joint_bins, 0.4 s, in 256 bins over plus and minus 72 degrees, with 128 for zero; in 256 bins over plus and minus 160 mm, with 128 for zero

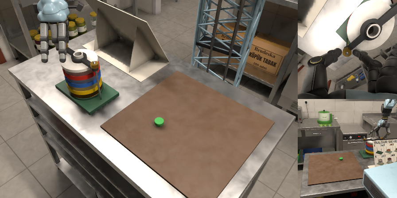R joints 28 53 6 76 -5 52 -55, 795 -342 198, 0 0 -100, 83 55 0, 32, tips 0 -29 176, 30 125 157, 0 26 178, -30 125 157. Torso joints 667. Base. Camera 1326 393 718, -60 -40 -69, -55 84 -1

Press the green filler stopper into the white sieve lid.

128 128 128 128 128 128 128 40 128 132 128 128 128 128 128 124 128 128 128 128 128 128 128 128
